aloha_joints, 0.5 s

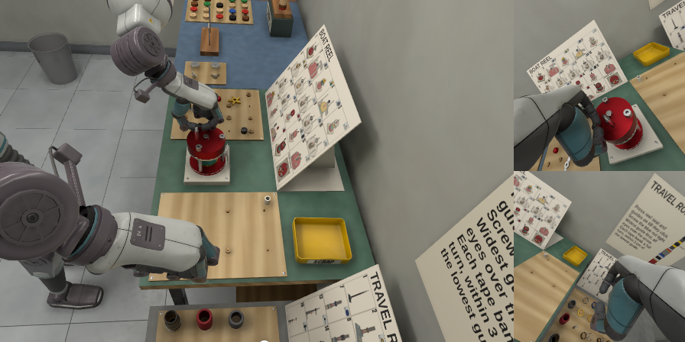R joints 97 82 -104 123 50 -52 56, 572 -405 228, 1 0 -100, 100 -1 1, 10, tips 24 37 133, 26 79 135, 9 55 92. L joints 91 33 -113 116 33 -78 107, 587 32 106, 0 1 -100, -99 -13 0, 0, tips 25 -45 132, 28 -71 134, 9 -55 80. Torso joints 560. Base. Camera 643 -603 728, 11 62 -78, 99 -7 8
[1.594, 0.571, -1.973, 2.033, 0.584, -1.356, 1.870, 0.00, 0.025, -0.045, 0.132, 0.028, -0.071, 0.134, 0.009, -0.055, 0.080, 1.696, 1.438, -1.814, 2.142, 0.872, -0.905, 0.979, 0.08, 0.024, 0.037, 0.133, 0.026, 0.079, 0.135, 0.009, 0.055, 0.092, 0.560, 0.000, 0.000, 0.000]

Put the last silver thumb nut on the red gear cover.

[1.719, 0.673, -2.117, 2.014, 0.583, -0.774, 1.322, 0.00, 0.025, -0.050, 0.131, 0.028, -0.066, 0.133, 0.009, -0.056, 0.079, 1.697, 1.437, -1.814, 2.142, 0.872, -0.907, 0.979, 0.09, 0.024, 0.037, 0.133, 0.026, 0.079, 0.135, 0.009, 0.055, 0.092, 0.559, 0.000, 0.000, 0.000]
